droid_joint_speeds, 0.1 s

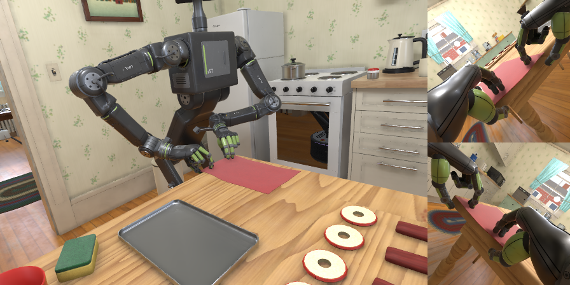R joints 7 83 -90 117 -104 -54 147, 239 -267 2, 51 31 -80, 68 42 60, 30, tips 15 23 124, 23 68 125, 7 67 126, -10 40 66, -21 39 60. L joints 32 8 -115 107 -48 -83 91, 243 -142 2, 50 -30 -81, -69 43 -59, 31, tips 15 -23 124, 24 -68 125, 6 -69 125, -10 -40 66, -22 -39 60. Torso joints 401. Camera 895 -858 383, -68 67 -31, 72 68 -10

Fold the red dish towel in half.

[0.02, 0.01, 0.02, 0.04, 0.03, 0.04, -0.03, 0.77, 0.000, 0.000, 0.000, 0.000, -0.014, 0.000, 0.000, -0.032, 0.001, 0.000, 0.000, 0.000, 0.000, 0.000, 0.000, 0.02, -0.01, 0.03, 0.01, 0.03, 0.01, -0.02, 0.76, 0.000, 0.000, 0.000, 0.000, 0.016, 0.000, 0.000, 0.015, 0.000, 0.000, 0.000, 0.000, 0.000, 0.000, 0.000, 0.000]
